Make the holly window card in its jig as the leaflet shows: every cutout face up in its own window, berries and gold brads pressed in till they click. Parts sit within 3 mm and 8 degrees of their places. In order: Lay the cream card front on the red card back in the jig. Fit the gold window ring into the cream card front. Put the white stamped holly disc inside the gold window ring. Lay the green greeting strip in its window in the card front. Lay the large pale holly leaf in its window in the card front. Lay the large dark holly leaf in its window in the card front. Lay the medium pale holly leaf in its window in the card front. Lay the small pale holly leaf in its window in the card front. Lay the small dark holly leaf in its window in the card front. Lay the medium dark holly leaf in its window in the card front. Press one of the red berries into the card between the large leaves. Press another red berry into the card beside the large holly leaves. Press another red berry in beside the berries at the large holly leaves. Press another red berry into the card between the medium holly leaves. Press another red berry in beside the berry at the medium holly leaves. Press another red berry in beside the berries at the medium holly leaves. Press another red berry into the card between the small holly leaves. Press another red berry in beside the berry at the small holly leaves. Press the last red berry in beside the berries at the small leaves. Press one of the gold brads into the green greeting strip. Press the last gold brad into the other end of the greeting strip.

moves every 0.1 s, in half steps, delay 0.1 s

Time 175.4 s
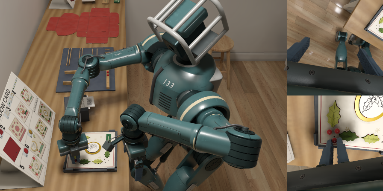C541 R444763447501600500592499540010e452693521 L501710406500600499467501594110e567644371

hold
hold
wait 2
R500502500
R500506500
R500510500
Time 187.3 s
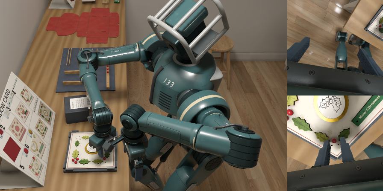C541 R472758457500600499561501579023e450690529 L501710406500600499467501594110e567643371

R461456609500516500500
R458480629501520498500
R459494637501522498500
R463500642501522498500
R469502641501522498500
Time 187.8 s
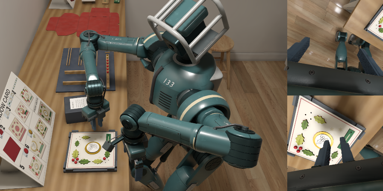C541 R462748487500600499573501568023e450684561 L501710406500600499467501594110e567643371

R473502644503522499500e568496641
R479502643503522499500e582494634
R483500644501522498500e598502626
R489500643501522498500e610506612
R493502644501522498500e619506599
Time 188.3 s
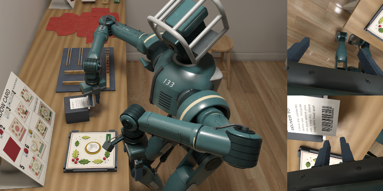C541 R454748525500600499585501552023e470684599 L501709406500600499467501594110e567643371

R498502644503522499500
R502502645503522499500
R507502645503522499500
R511502646500522500500e629508535
R516502642500522500500e621512522
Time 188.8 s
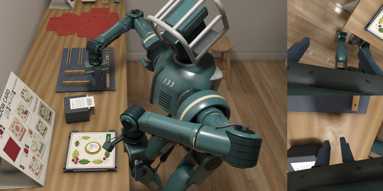C541 R454748564500600501594500534023e504685619 L501710406500600499467501594110e567643371

R522502641502522501500e607508510
R525512634503520499500e590502504
R525526622503518499500e567502498
R520540591503514499500e546504497
R516548562502510501500
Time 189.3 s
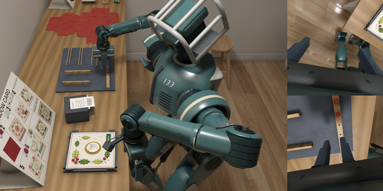C541 R460751600500600501599499515023e531687622 L501710406500600499467501594110e567643371

R507550532
R503548514
R501538503
R500528500500502500500
R500518500
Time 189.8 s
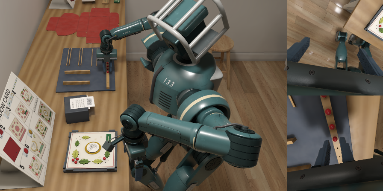C541 R462763609500600502599500511023e533687622 L501710406500600499467501594110e567643371

R500508500
hold
R498500499
hold
hold
R500500500500500500477
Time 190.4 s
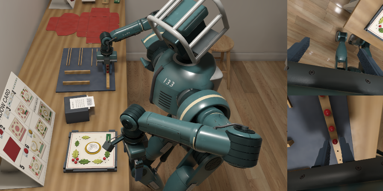C541 R462765609500600501599500510023e532687622 L501710406500600499467501594110e567643371

hold
hold
hold
hold
R500494500
R500484500
